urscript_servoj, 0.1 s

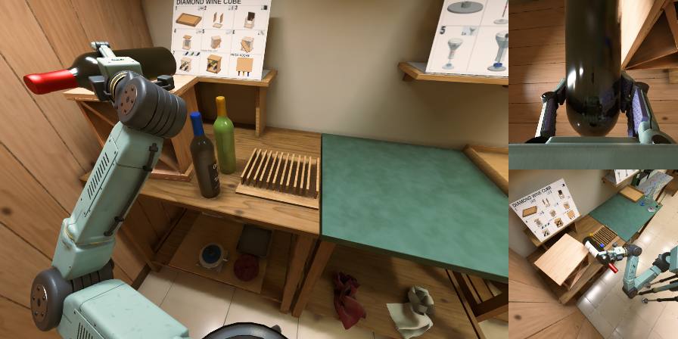R joints -61 75 38 127 -8 -97 -125, 724 249 417, 80 59 6, 0 10 -99, 72. Torso joints 618. Base. Camera 242 -10 509, 77 -9 -63, -11 -99 0
servoj([-1.0688, 1.3092, 0.6711, 2.2169, -0.1456, -1.6975, -2.1750])
rq_move(101)
set_torso([0.618])
set_base([0.000, 0.000, 0.0000])

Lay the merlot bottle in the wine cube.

servoj([-1.1269, 1.2233, 0.6291, 2.2276, -0.0963, -1.6480, -2.2258])
rq_move(121)
